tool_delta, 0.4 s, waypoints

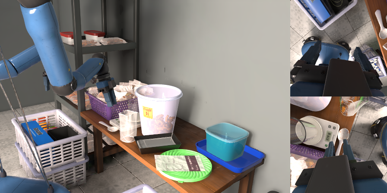R -158 516 1362, 29 95 -14, -46 1 -89, 26. L -424 441 1355, 0 100 0, 99 0 -15, 94. Camera 1082, 1 33 94, 100 -2 0

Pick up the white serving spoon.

R439488540493466544500 L500500500
